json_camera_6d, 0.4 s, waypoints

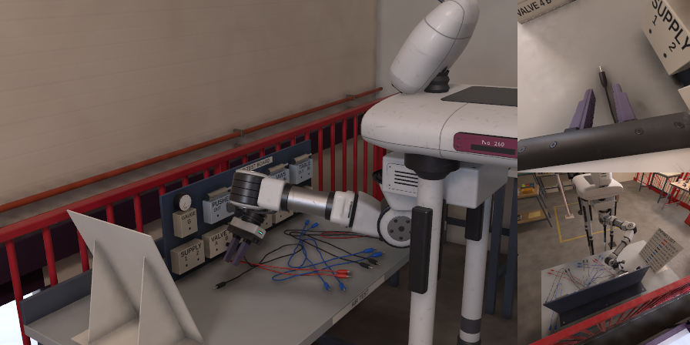R -80 258 1763, -45 87 -18, -67 -19 72, 28. Base. Camera 824, -4 -96 -29
{"arm": {"position": [-0.080, 0.258, 1.763], "rotation": [-0.592, -0.445, -0.672, -0.670, -0.192, 0.717], "gripper": 0.028}, "base": [0.000, 0.000, 0.000]}

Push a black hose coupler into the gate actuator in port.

{"arm": {"position": [-0.082, 0.268, 1.756], "rotation": [-0.579, -0.440, -0.686, -0.689, -0.186, 0.701], "gripper": 0.029}, "base": [0.000, 0.000, 0.000]}
